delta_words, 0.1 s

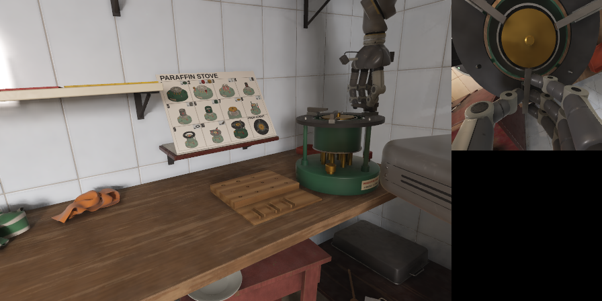R 464 84 840, 0 100 6, -1 -6 100, 5, tips 0 -16 176, 30 13 178, 0 12 178, -30 11 178. Base. Camera 355, -2 25 97, 100 6 0

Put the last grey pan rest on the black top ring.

R down 1 near 1 close 5t500512495i500493497m500493497r500492497 B500500500
